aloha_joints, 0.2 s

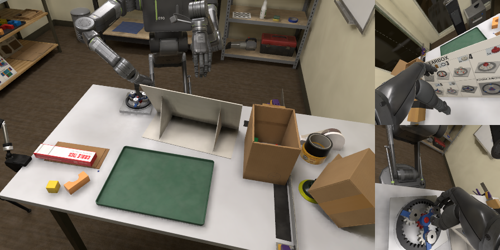R joints 83 38 -96 79 121 -76 -96, 451 -159 63, 1 -1 -100, -63 78 -1, 31, tips 15 24 125, 21 69 126, 4 70 125, -13 70 122, -28 72 109. L joints 70 -1 -22 79 10 -107 23, 621 82 305, 0 0 -100, -100 0 0, 96, tips 15 12 123, 21 -106 124, 4 -106 125, -13 -107 122, -28 -104 102. Torso joints 259. Base. Camera 1589 -77 871, -73 10 -67, 11 99 2
[1.227, -0.017, -0.385, 1.384, 0.179, -1.864, 0.401, 1.00, 0.015, 0.012, 0.123, 0.021, -0.106, 0.124, 0.004, -0.106, 0.125, -0.013, -0.107, 0.122, -0.028, -0.104, 0.102, 1.442, 0.663, -1.684, 1.375, 2.111, -1.327, -1.680, 0.32, 0.015, 0.024, 0.125, 0.021, 0.069, 0.126, 0.004, 0.070, 0.125, -0.013, 0.070, 0.122, -0.028, 0.072, 0.109, 0.259, 0.000, 0.000, 0.000]

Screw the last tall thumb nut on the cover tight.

[1.227, -0.017, -0.385, 1.383, 0.179, -1.864, 0.401, 1.00, 0.015, 0.012, 0.123, 0.021, -0.106, 0.124, 0.004, -0.106, 0.125, -0.013, -0.107, 0.122, -0.028, -0.104, 0.102, 1.440, 0.609, -1.680, 1.318, 2.099, -1.429, -1.811, 0.32, 0.015, 0.023, 0.125, 0.021, 0.070, 0.125, 0.004, 0.070, 0.125, -0.013, 0.070, 0.122, -0.028, 0.071, 0.109, 0.259, 0.000, 0.000, 0.000]
